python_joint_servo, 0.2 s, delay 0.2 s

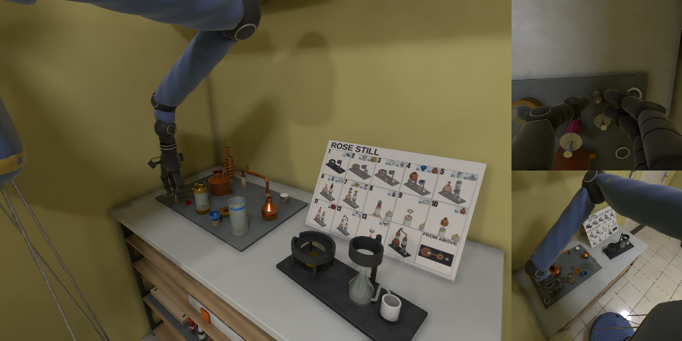R joints 86 3 -122 98 -55 -9 102, 603 151 60, 0 6 -100, 15 99 6, 23, tips 0 -23 176, 15 22 178, -15 22 178. Torso joints 845. Base. Camera 102 -747 535, 68 62 -38, 65 -75 -5
arm.servo_j([1.508, 0.049, -2.133, 1.716, -0.957, -0.152, 1.782])
arm.gripper.move(0.023)
arm.move_thumb(0.000, -0.023, 0.176)
arm.move_index(0.015, 0.022, 0.178)
arm.move_middle(-0.015, 0.022, 0.178)
torso.move(0.845)
base.move(0.000, 0.000, 0.000)

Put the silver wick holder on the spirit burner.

arm.servo_j([1.500, 0.042, -2.151, 1.700, -0.937, -0.155, 1.775])
arm.gripper.move(0.022)
arm.move_thumb(0.000, -0.024, 0.177)
torso.move(0.843)
